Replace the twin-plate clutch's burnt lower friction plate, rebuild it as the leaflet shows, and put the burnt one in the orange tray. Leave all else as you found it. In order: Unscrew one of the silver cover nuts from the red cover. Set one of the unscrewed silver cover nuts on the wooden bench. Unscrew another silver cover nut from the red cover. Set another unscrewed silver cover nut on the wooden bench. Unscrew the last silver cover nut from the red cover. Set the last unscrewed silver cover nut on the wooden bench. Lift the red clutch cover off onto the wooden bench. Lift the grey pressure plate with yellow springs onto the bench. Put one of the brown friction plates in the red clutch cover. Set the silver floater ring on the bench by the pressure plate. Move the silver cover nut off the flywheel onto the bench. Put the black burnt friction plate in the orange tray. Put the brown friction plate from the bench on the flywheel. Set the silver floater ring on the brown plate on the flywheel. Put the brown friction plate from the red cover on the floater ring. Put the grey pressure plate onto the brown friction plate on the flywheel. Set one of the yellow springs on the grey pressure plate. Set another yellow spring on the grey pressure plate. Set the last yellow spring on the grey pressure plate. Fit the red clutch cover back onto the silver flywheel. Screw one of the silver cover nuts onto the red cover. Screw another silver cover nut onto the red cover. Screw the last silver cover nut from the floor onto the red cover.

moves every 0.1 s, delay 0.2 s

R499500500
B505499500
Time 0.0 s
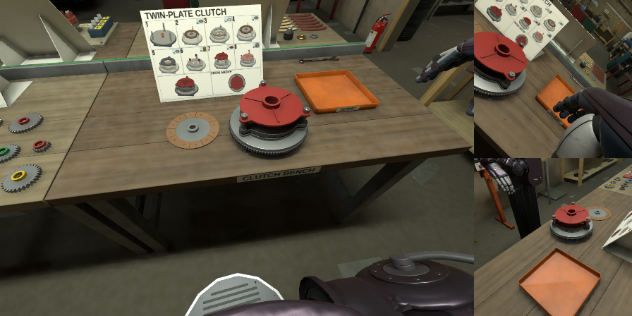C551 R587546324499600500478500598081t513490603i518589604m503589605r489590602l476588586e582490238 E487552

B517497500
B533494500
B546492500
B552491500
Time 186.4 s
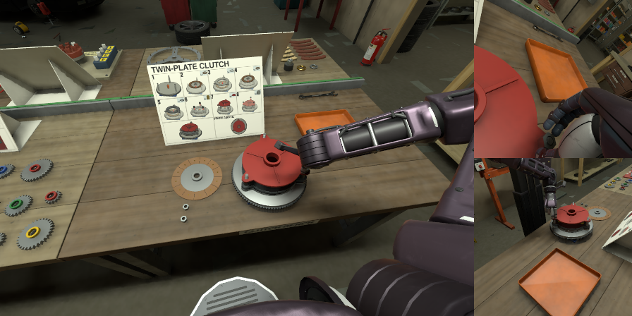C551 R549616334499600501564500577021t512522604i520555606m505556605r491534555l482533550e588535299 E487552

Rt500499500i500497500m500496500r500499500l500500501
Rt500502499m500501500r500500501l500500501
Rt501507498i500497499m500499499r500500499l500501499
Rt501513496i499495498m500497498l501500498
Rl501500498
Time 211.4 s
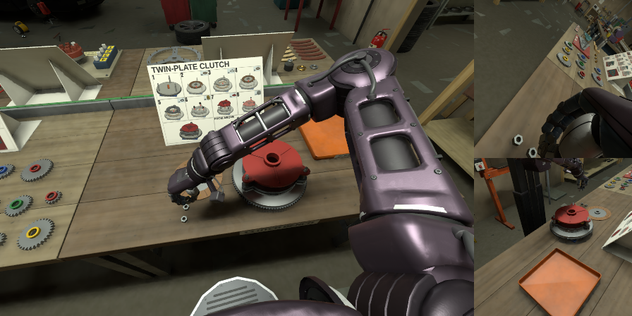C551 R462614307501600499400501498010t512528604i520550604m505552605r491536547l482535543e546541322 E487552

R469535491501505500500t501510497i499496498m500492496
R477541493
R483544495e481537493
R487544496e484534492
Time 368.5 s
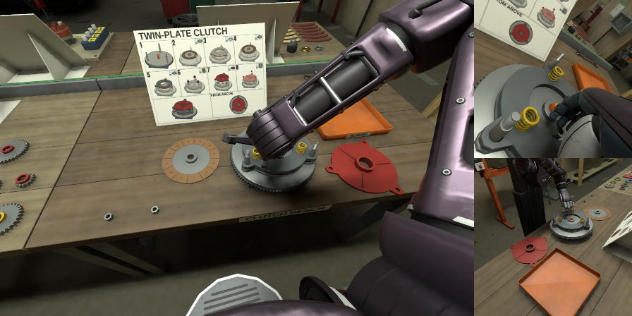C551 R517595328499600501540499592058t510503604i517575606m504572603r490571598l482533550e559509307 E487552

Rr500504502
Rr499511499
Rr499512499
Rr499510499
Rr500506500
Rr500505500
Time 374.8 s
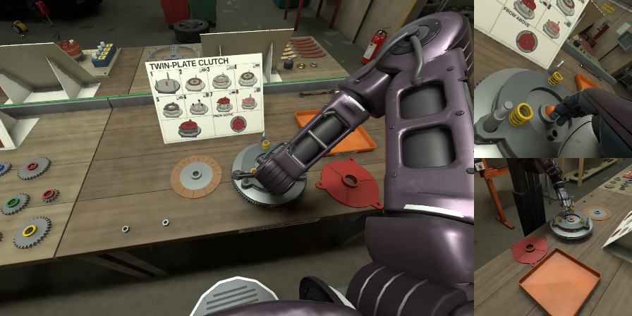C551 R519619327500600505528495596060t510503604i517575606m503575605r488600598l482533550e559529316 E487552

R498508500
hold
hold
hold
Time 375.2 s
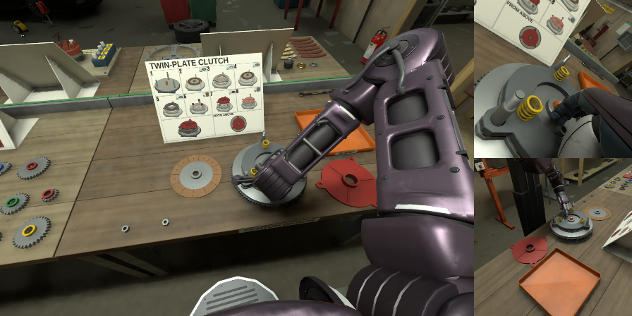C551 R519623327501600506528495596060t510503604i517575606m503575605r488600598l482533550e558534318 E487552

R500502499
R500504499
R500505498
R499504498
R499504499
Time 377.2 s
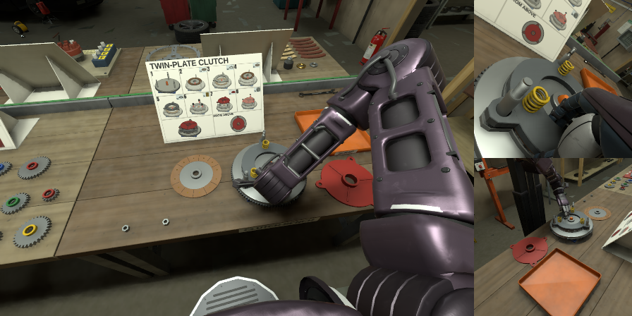C551 R519626327500600505528495596038t512517606i519567607m504568606r488600598l482533550e558537319 E487552

Rt502526494
hold
Rt501526494
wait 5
R499501504 B499500500
R498501507 B497500500
R498501510 B494500500
R497501513 B490500500
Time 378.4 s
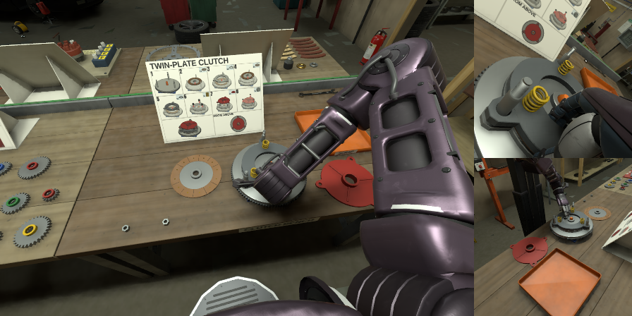C551 R519626327500600504528496596037t512518607i520568608m504569606r488600598l482533550e558537319 E487552

R496501515 B488500500
R496501516 B486500500
R496502517 B486500500
R496501516 B486500500
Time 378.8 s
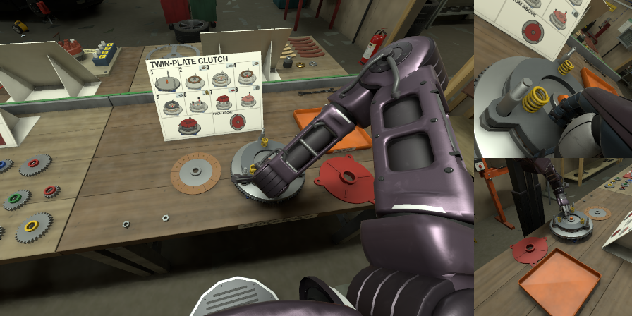C551 R518626330500600504528496596037t512518607i520567607m504568606r488600598l482533550e558536319 E487552

R496501514 B488500500
R497502513 B490500500
R498502510 B493500500
B496500500
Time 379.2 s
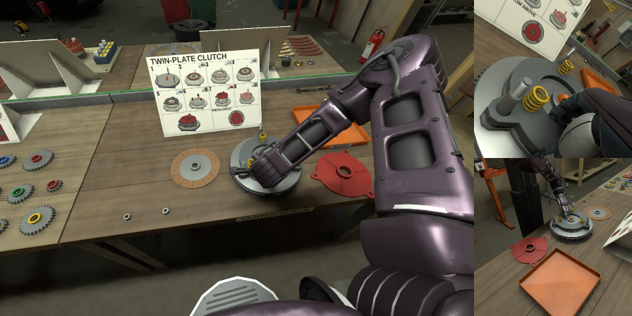C551 R517626336500600504528496596037t512519607i520568607m504569606r488600598l482533550e557536319 E487552

R499502504
hold
hold
R499500500
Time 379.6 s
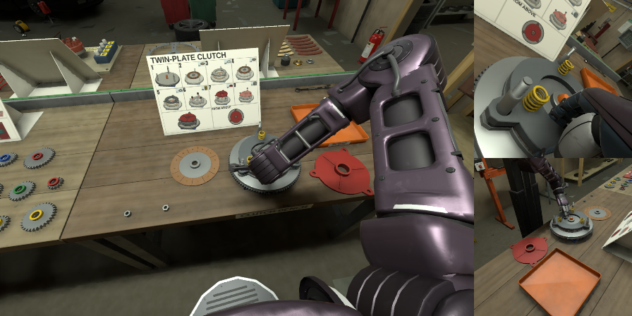C551 R517626338500600504528496596037t512519607i520568607m504569606r488600598l482533550e557536319 E487552

R498499498
R498498499
R498497499500500500500
R498495500
R498494500499500501500
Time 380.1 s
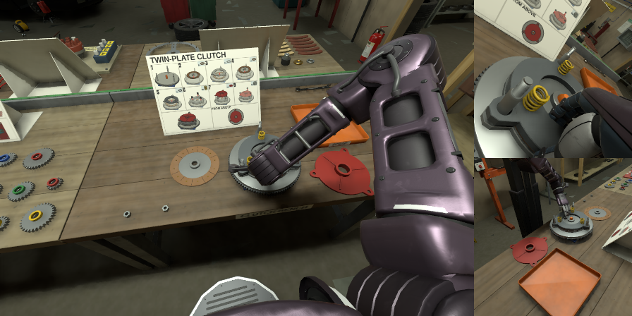C551 R516626337500600504528496596037t512520607i520569607m504570607r488600598l482533550e557536318 E487552

R498494500499500501500
R499493499499500501500
R499493499
R499493499499499500500
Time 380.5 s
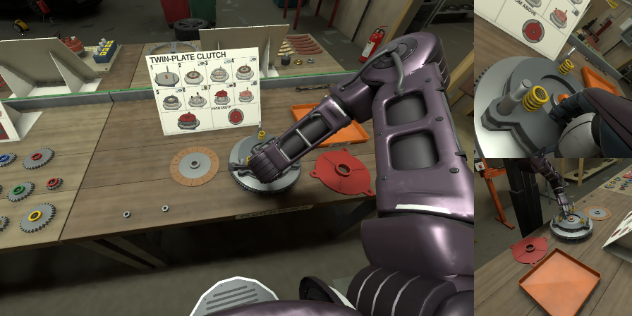C551 R516625336499600502529498596037t512520607i520569607m504570607r488600598l482533550e558535318 E487552

R499493500499499500500
R499493500499500500500e507498497
hold
hold
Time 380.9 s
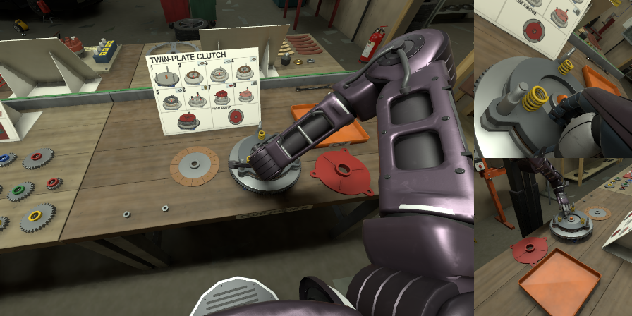C551 R516624337499600500528500596037t512520607i520570608m504571607r488600598l482533550e559534317 E487552

hold
Rt500512496
Rt499510496
Rt498510496
Rt500512495
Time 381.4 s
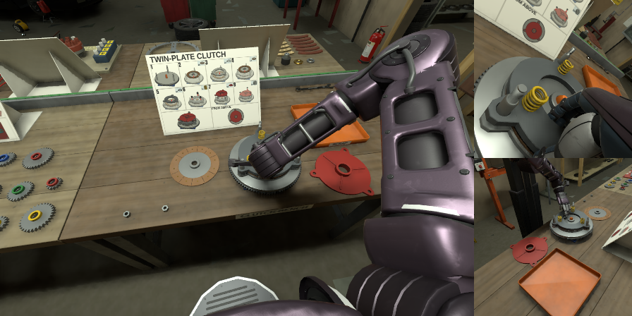C551 R516623337499600500529501596038t512520607i521569608m504570607r488600598l482533550e560534317 E487552

Rt501509496
Rt501501500i500494499
Rt500496503i500494500
Rt501506501i497502499m500488500
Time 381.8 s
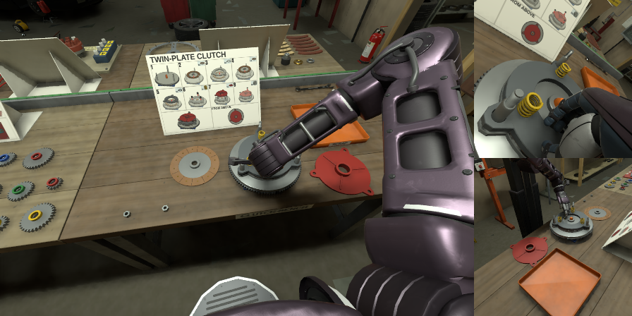C551 R516622337499600500529500596018t511533601i520562607m504565606r488600598l482533550e560533317 E487552

Ri497488498m500486497
Rm500486496
Ri499489498m500486495
Ri499490498m500488496
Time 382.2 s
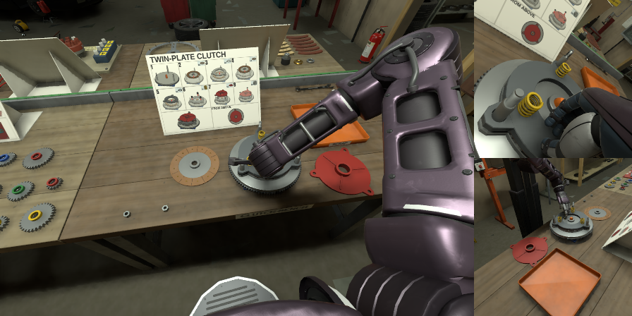C551 R516622337499600501529500596010t512537603i519562607m504555605r488600598l482533550e560533317 E487552

Rm500491497
hold
hold
Ri500496499
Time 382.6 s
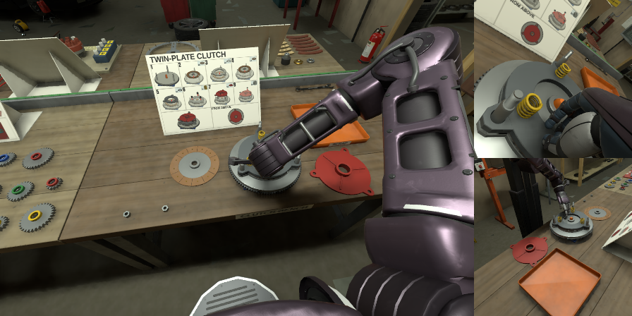C551 R516622337499600500529500596000t513538603i517554606m503542601r488600598l482533550e560533317 E487552

Ri499495498
Ri499495498
Ri499496498
Ri500497499
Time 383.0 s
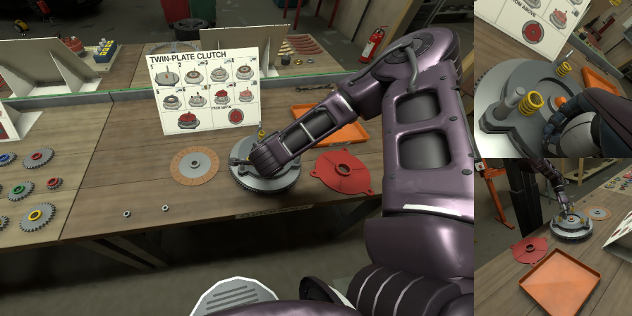C551 R516622337499600500528500596000t513538603i517549604m503541601r488600598l482533550e560533317 E487552

Rt498493502i501504502m500509505r500507496l501498503
Rt497479501i501513502m500512504r498516489l501500507
Rt496473502i501513502m500513503l499502508
Rt496469500i500512501m500517505r499509493l498502509
Rt497476498i500513500m500518504l498503509
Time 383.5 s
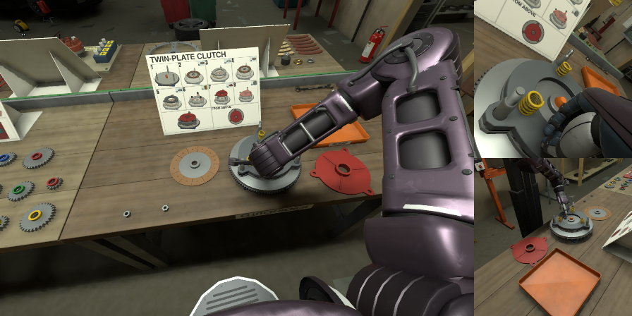C551 R516622337499600500528500596013t511527604i517555605m503550604r487611591l483532555e560533317 E487552

Rt498487499i500513500m501518503l499504508
Rt499496499i500513499m501519502l499506508
Rt500502500i500505499m502519501l500507508
Ri500501500m501519500l499508507
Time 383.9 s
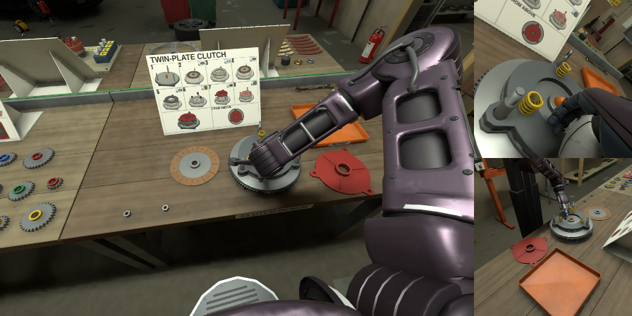C551 R516622337499600500528500596055t507500604i517570606m504565607r486617587l481536566e560533317 E487552

Ri500498500m500519497l499509507
Rm499519496l499510506
Rm499519494l499510505
Rm499518492l499511504
